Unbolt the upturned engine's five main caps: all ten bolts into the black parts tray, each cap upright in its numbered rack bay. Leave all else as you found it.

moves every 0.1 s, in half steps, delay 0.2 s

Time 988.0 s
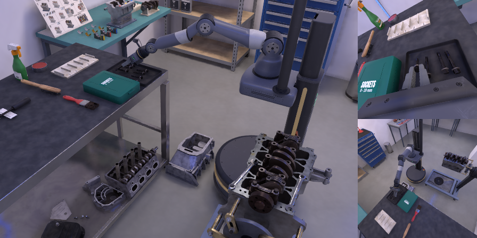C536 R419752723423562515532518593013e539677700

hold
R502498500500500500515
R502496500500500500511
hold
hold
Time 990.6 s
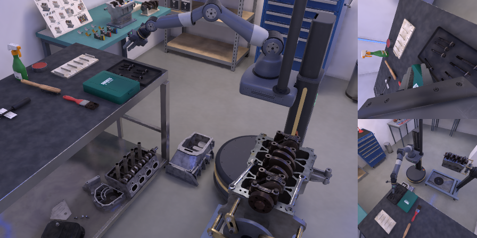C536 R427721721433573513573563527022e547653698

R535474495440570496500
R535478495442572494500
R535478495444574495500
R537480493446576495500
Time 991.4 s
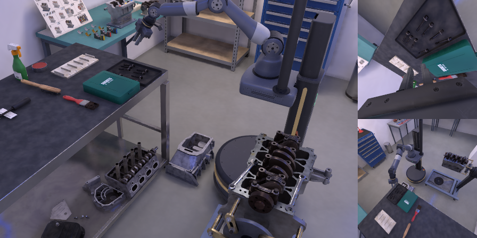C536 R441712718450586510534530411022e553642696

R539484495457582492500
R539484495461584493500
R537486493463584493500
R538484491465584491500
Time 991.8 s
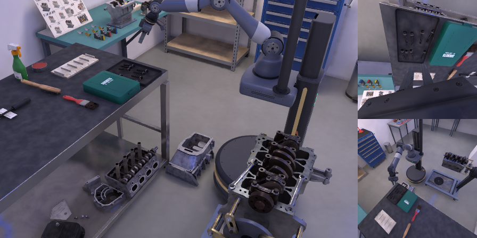C536 R450708716462592508469495405022e555639696

R539484493467584492500
R539484493469586492500
R539484495471586490500
R539484493475588489500
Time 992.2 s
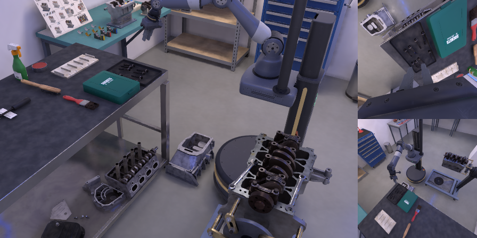C536 R457705714470595506423480439022e557636696

R539486493477590489500
R541486491479590489500
R541484491481590489500
R541484491483590488500
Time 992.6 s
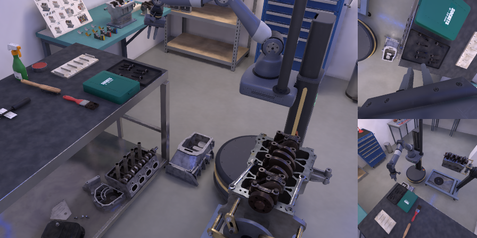C536 R466702713482598504402482511022e559634695

R540484491485590488500
R539484493490590487500
R539484495492586487500
R533488496495572489500
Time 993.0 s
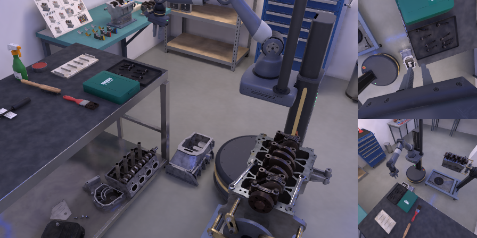C536 R473699711492600501425493566022e561632695

R525490497497552492500
R514494498499528496500
hold
hold
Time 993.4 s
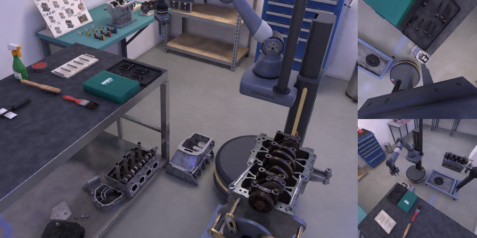C536 R479697710500600500464500593022e562631695

hold
B498500500
B494500500
B486500500
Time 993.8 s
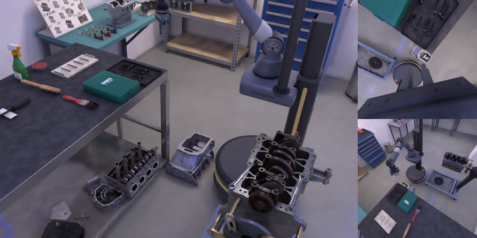C536 R479697710500600500465500594022e563631695

B479501500
R506496499500500500500 B471501500
B465501500
B458500500
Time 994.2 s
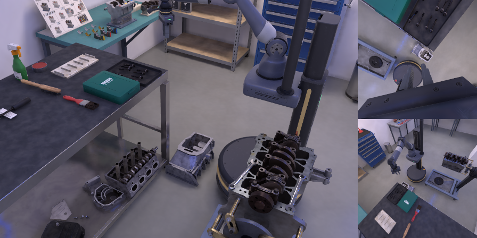C536 R487697706500600500465500593022e570630690

B453501500
B447501500
B442501499
B438501499
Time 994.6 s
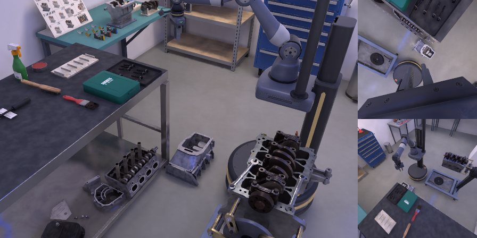C536 R505697696500600500465500594022e588630680

B434502500
B432502500
B429501500
B429501500
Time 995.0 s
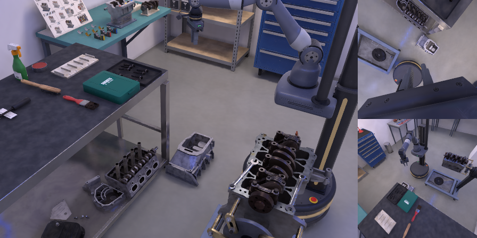C536 R529697683500600500465500594022e612630667

B428501500
B429502500
B428502500
B431501500
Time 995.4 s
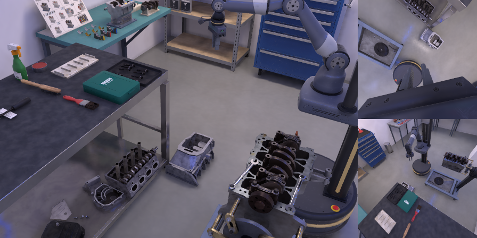C536 R560697666500600500465500594022e639631652

B432501499
B436501499
B440501500
B446501500
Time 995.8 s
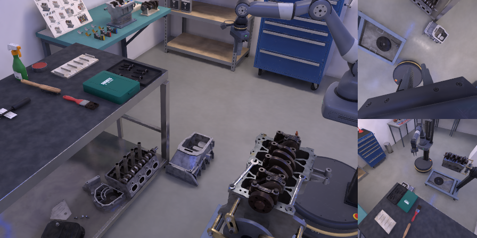C536 R582697654500600500465500594022e665631638

B450501500
R502498500 B457501500
B462501500
B469501500
